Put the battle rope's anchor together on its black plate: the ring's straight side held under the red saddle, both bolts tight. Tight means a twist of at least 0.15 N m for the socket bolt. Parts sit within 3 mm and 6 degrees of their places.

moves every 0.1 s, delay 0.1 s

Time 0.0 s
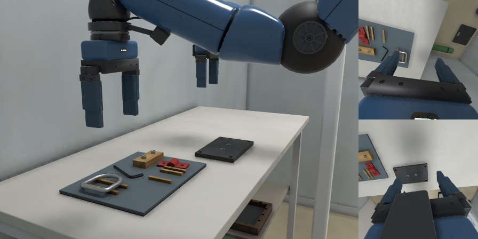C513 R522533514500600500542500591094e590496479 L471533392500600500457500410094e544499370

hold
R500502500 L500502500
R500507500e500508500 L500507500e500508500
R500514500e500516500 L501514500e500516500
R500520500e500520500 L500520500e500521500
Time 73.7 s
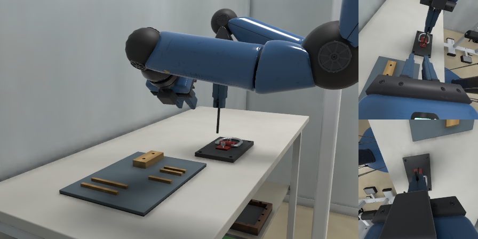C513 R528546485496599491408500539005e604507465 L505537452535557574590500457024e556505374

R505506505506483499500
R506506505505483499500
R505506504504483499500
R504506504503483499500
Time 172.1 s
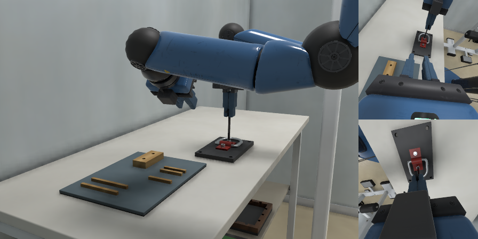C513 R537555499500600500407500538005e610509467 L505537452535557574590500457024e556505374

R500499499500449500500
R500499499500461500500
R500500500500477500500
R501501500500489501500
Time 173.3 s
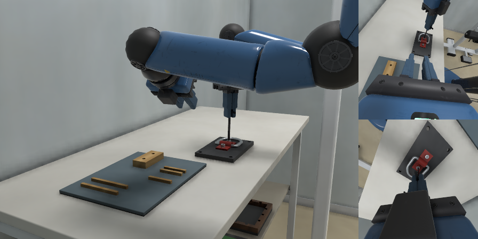C513 R537555498500600500406500467005e610509466 L505537452535557574590500457024e556505374

hold
R501501500
R501501501
hold
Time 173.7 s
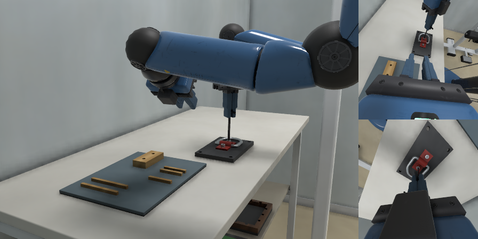C513 R537555498500600500406500467005e610509467 L505537452535557574590500457024e556505374

R501501500
hold
hold
hold
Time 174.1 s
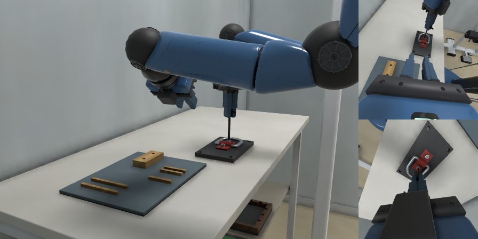C513 R537555498499600500406500467005e610509466 L505537452535557574590500457024e556505374

hold
hold
hold
R500500501
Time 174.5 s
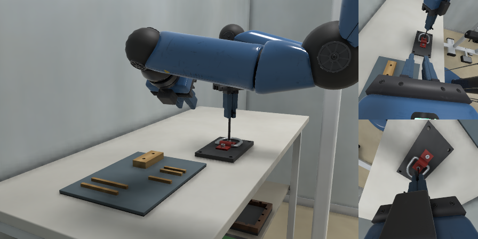C513 R537556498500600500406500467005e610509466 L505537452535557574590500457024e556505374

R500501501
R500501500
R500501500
R500501500
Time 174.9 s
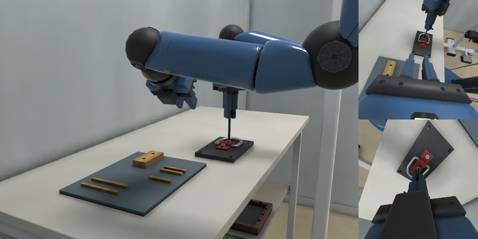C513 R537556499500600500406500467005e610509467 L505537452535557574590500457024e556505374

R500501499501501500500
R500501499501509500500
R500500499500520500500
R500500499500534500500
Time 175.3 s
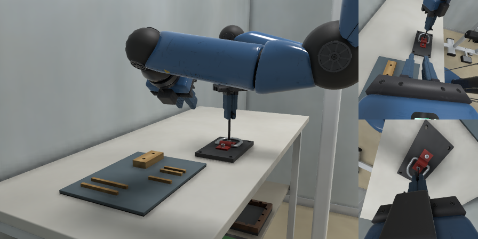C513 R537556498500600501403500477005e610509466 L505537452535557574590500457024e556505374

R500500500500545500500
R501500501499549501500
R501500501499551501500
R501500500500551500500
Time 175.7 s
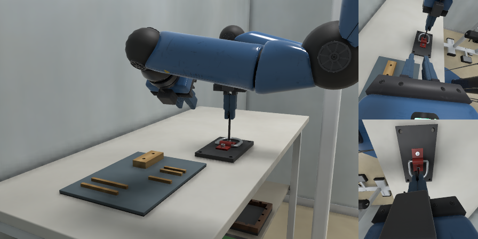C513 R537556499500600500410500544005e610509466 L505537452535557574590500457024e556505374

R500500500500550499500
R500500500500550499500
R501500500500551500500
R501500500500551500500
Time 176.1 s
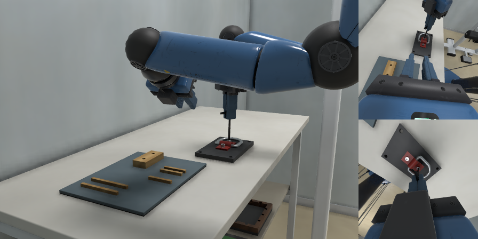C513 R538556499500600500467500594005e610509466 L505537452535557574590500457024e556505374

R500500500500550499500
R500500500500549499500
R501500500500546500500
R501500500500534500500
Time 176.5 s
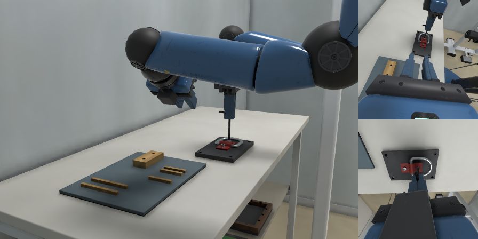C513 R538556499500600500549500587005e610509466 L505537452535557574590500457024e556505374

R501499500500521500500
R501499500500510500500
hold
hold
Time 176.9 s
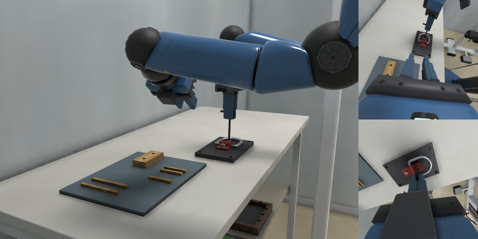C513 R538556499500600500565500576005e610509466 L505537452535557574590500457024e556505374

R500499501500507499500
R500499501500514499500
R501499501500516500500
R501499501500514500500
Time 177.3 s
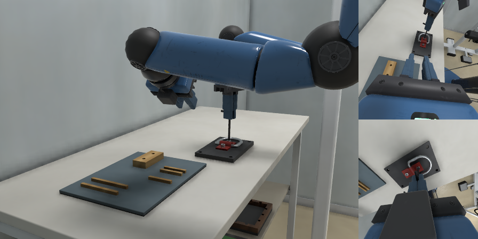C513 R538556499500600499577500564005e610509467 L505537452535557574590500457024e556505374

R501499500501509500500
hold
hold
hold
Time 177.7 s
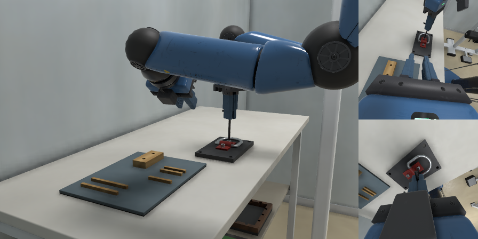C513 R538556499500600500582500558005e610509466 L505537452535557574590500457024e556505374

R500499501500506499500
R500499501500513499500
R501499501500516500500
R500499500501515500500
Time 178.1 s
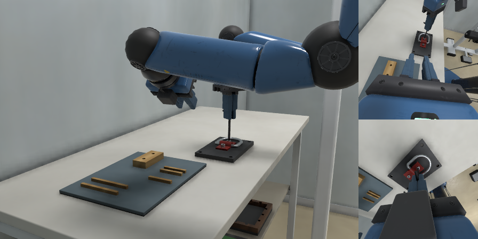C513 R538556499500600499588500547005e610509467 L505537452535557574590500457024e556505374

R500499500501509500500
hold
hold
R500499501500507500500
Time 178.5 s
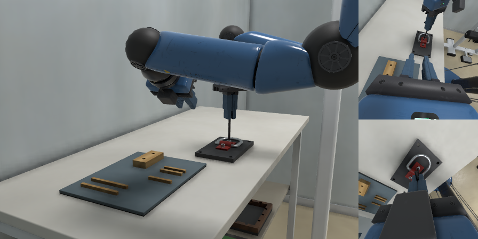C513 R538556499500600499593500536005e610509467 L505537452535557574590500457024e556505374

R500499500501513500500
R500499500501515500500
R501499500501515500500
R501499500500509500500
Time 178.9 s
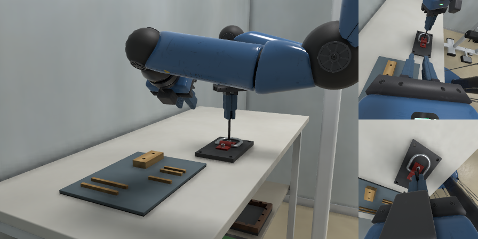C513 R538556498500600500599500515005e610509466 L505537452535557574590500457024e556505374

R500499500500503500500
hold
hold
R501499500500506500500
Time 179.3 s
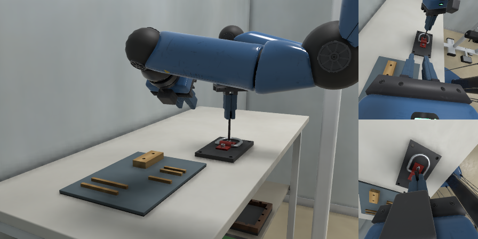C513 R538556498500600499599500513005e610509467 L505537452535557574590500457024e556505374

R501499500500513500500
R501499499501516500500
R501499499501515500500
R500499500500509500500
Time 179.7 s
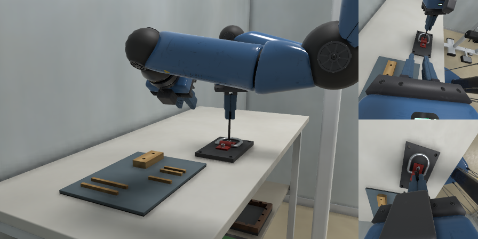C513 R538556498500600500600500491005e610509466 L505537452535557574590500457024e556505374

hold
hold
R500499501500507500500
R500499501500513500500
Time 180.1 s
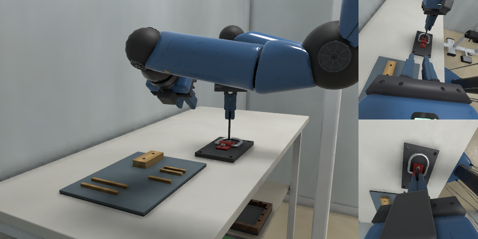C513 R538556498500600499599500484005e610509467 L505537452535557574590500457024e556505374

R501499501500515500500
R501499500501515500500
R501499500501509500500
hold
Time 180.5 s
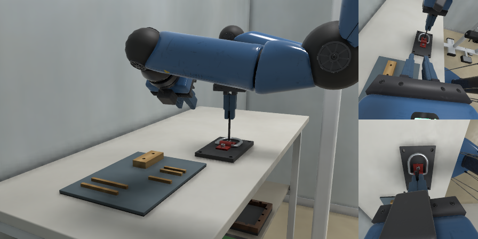C513 R538556498500600499594500465005e610509466 L505537452535557574590500457024e556505374

hold
R501499501500507500500
R501499501500514500500
R501499500501516500500
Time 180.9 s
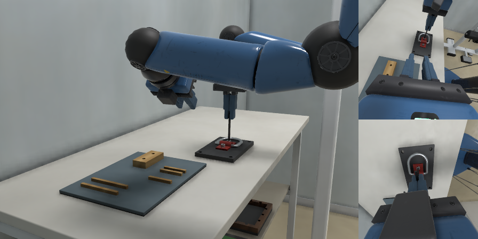C513 R538556498499600499589500455005e610509467 L505537452535557574590500457024e556505374

R501499501501515500500
R500499501501509499500
hold
hold
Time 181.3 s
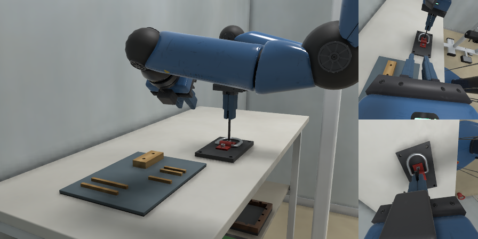C513 R538556498500600499582500443005e610509467 L505537452535557574590500457024e556505374

hold
R501499500501506500500
R501499500501513500500
R501499501500515500500
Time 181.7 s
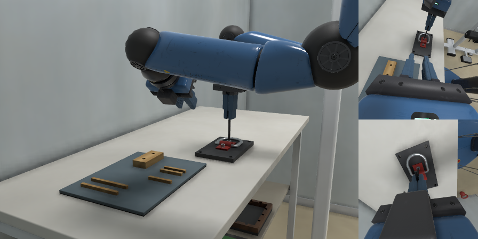C513 R538556498500600500576500435005e610509466 L505537452535557574590500457024e556505374

R501499501500514500500
R501499501501509500500
hold
hold
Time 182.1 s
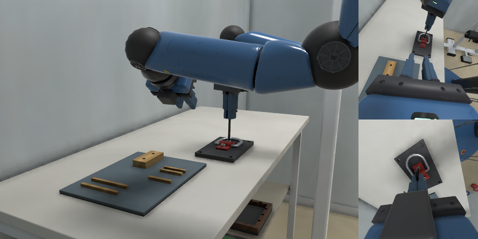C513 R538556498499600499566500425005e610509466 L505537452535557574590500457024e556505374

R501499500501507499500
R501499500501514499500
R500499501500515499500
R501499500500514500500
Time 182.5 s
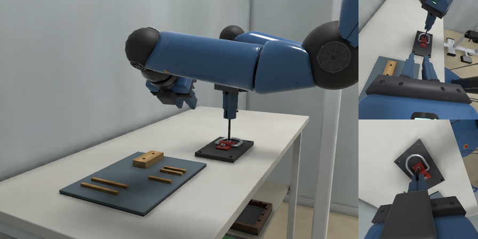C513 R538556498499600500555500417005e610509466 L505537452535557574590500457024e556505374

R501499500501509500500
hold
hold
R501500501500507500500
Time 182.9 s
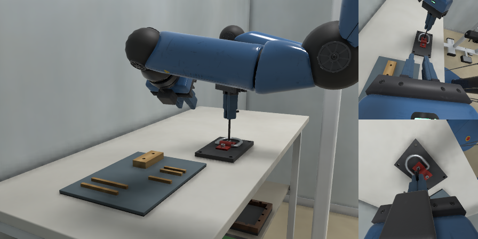C513 R538556498499600500546500411005e610509466 L505537452535557574590500457024e556505374

R501500501500514500500
R501500500501516500500
R500499500501515499500
R500499501500509499500
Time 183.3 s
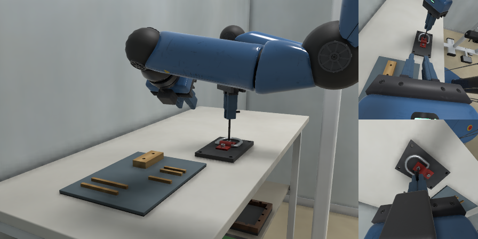C513 R538556498499600500528500404005e610509466 L505537452535557574590500457024e556505374

R501499501500503500500
hold
hold
R501500500501503500500
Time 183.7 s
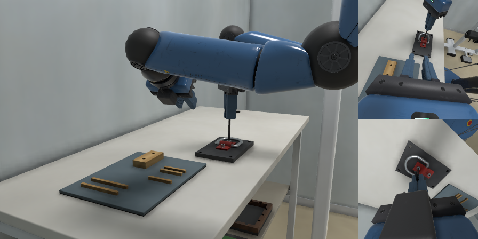C513 R538556498499600499524499403005e610509467 L505537452535557574590500457024e556505374

R500500500501506500500
R500500500501508500500
R500500501500507500500
R500500501500504500500
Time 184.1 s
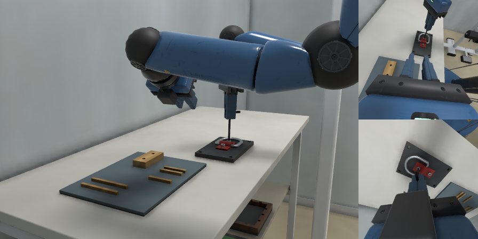C513 R537556498500600500515500401005e610509467 L505537452535557574590500457024e556505374

hold
hold
R500500500501504500500
R500500500501507500500
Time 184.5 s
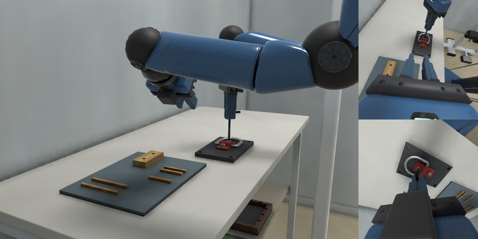C513 R537556498500600500513500401005e610509467 L505537452535557574590500457024e556505374

R500500501500508500500
R501500501500508501500
hold
R500500500501502500500
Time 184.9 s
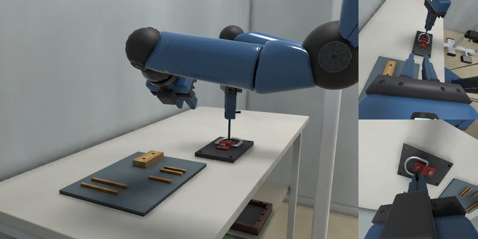C513 R537556498500600499504499400005e610509467 L505537452535557574590500457024e556505374

hold
hold
R501500500501499501500
R500499501501497500500
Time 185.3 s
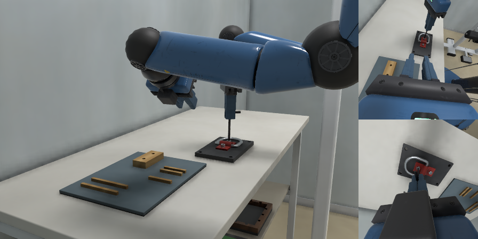C513 R537556498500600500505500400005e610509466 L505537452535557574590500457024e556505374

R501499501500495500500
R501500501500495500500
R501500500501497500500
hold
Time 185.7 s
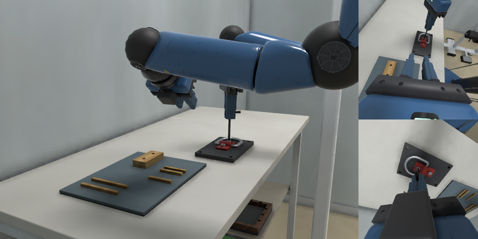C513 R537556498499600500510500401005e610509467 L505537452535557574590500457024e556505374

hold
hold
R501498500
R501497500
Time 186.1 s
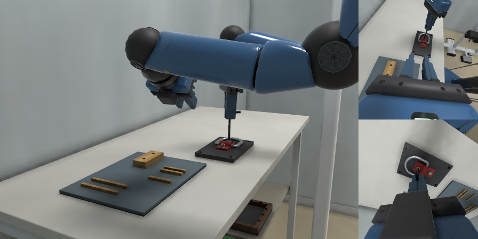C513 R538556498499600500511500401005e610509466 L505537452535557574590500457024e556505374

R501496500
R501495501
R501494501
R500495500500498500500
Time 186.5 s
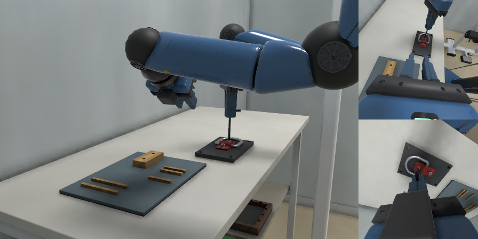C513 R538554498500600500511500401005e610509466 L505537452535557574590500457024e556505374

R498497497500492500500
R496498494500486500500
R495499491500483500500
R494499489499482500500
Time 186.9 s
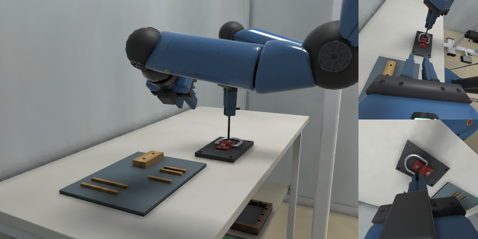C513 R537554496500600500526500403005e610509466 L505537452535557574590500457024e556505374

R492499487499482500500
R491500485500482500500
R492500486500482500500
R493500488500482500500
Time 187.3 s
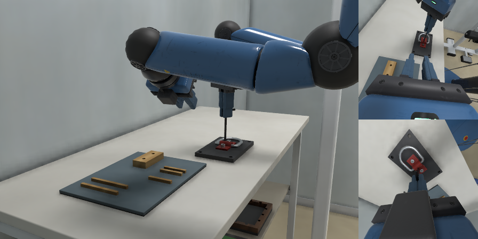C513 R533554490500600500555500416005e607509465 L505537452535557574590500457024e556505374

R495499491500482500500
R497499494500482501500
R499500497500480501500
R500500500500477500500
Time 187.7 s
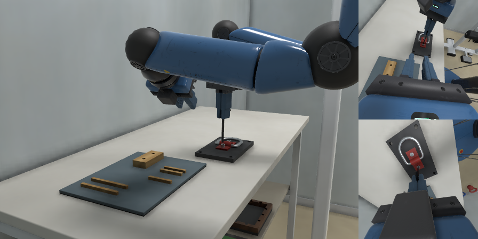C513 R531554487499600500574500433005e607508464 L505537452535557574590500457024e556505374

R501499501500467500500
R501499500500456500500
R499500500500452499500
R499499500500451499500
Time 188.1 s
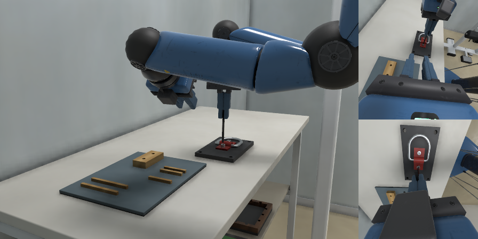C513 R532554487500600500599500483005e607509464 L505537452535557574590500457024e556505374

R500499500500451500500
R500500500500451500500
R500500500500451500500
R500499500500451500500
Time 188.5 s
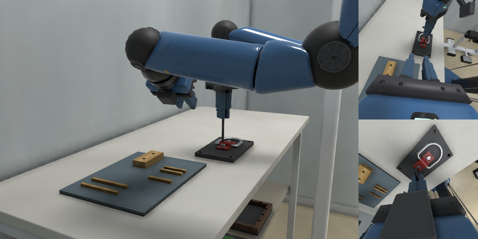C513 R532554488500600500583500556005e606508464 L505537452535557574590500457024e556505374

R500500500500451500500
R500500500500451500500
R500499499500450500500
R500499499500450500500
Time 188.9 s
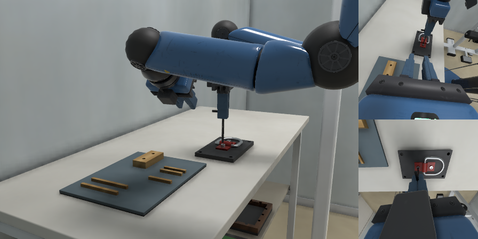C513 R531553488500600500522500598005e606508464 L505537452535557574590500457024e556505374

R500500499500451500500
R501500500500451500500
R501500500500451500500
R501500500500451500500
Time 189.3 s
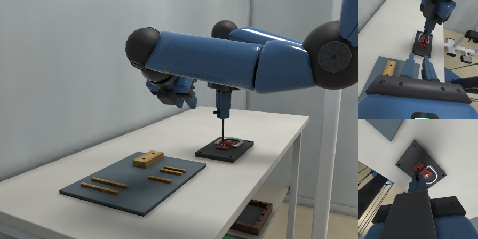C513 R531554488500600500448500586005e606508464 L505537452535557574590500457024e556505374

R501500500500451500500
R501499500500451500500
R501499500500451500500
R500499499500451500500
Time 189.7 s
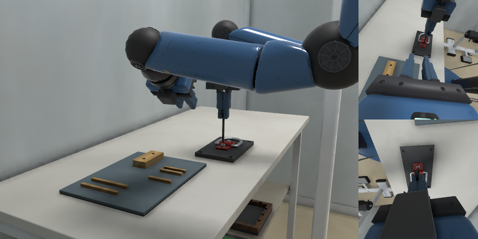C513 R531553488500600500404500527005e606508464 L505537452535557574590500457024e556505374

R500499499500450500500
R501500500500453501500
R501500500500465501500
R500500500500479500500
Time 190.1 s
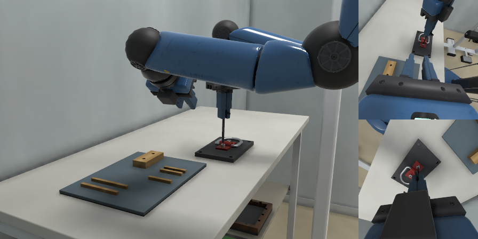C513 R531553487499600500412500452005e607509464 L505537452535557574590500457024e556505374

R500501500500490500500
R501502500500497500500
R501502500
R500502500500500500500
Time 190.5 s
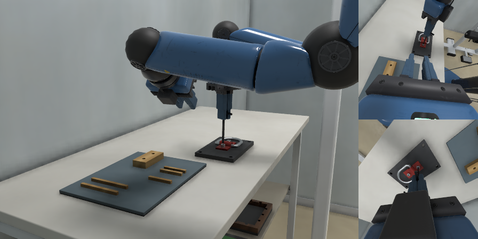C513 R531554487500600500417500445005e607509464 L505537452535557574590500457024e556505374

R500502499
R500502499
hold
R501501501
